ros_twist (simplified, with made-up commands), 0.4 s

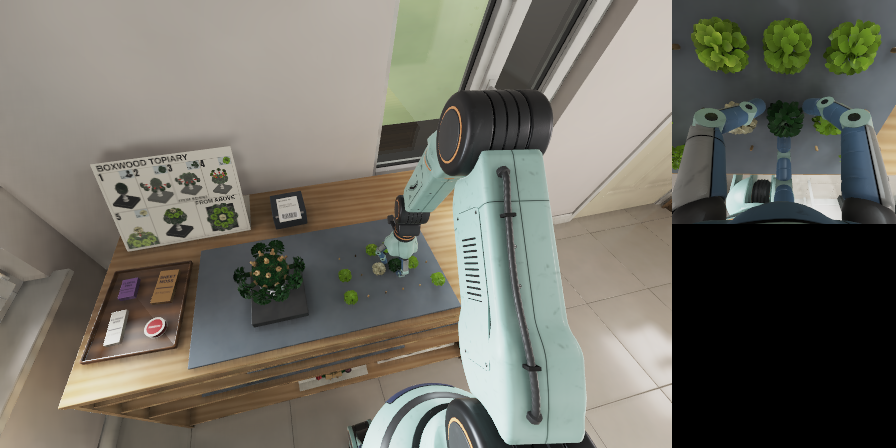R 459 -88 820, 0 0 -100, -48 -88 0, 49, tips 0 -33 147, 28 16 147, -28 16 147. Base. Head -12 50. Camera 43 194 1570, 63 -13 -77, -21 -98 0

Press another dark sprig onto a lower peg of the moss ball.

twist: {linear: {x: -0.002, y: 0.000, z: -0.002}, angular: {x: 0.00, y: 0.00, z: 0.00}}
gripper: {position: 0.039}
thumb: {thumb_x: 0.000, thumb_y: 0.015, thumb_z: 0.000}
index: {index_x: -0.012, index_y: -0.004, index_z: 0.000}
middle: {middle_x: 0.013, middle_y: -0.007, middle_z: 0.000}
cmd_vel: {linear: {x: 0.000, y: 0.000}, angular: {z: 0.000}}
head: {pan: 0.00, tilt: 0.00}
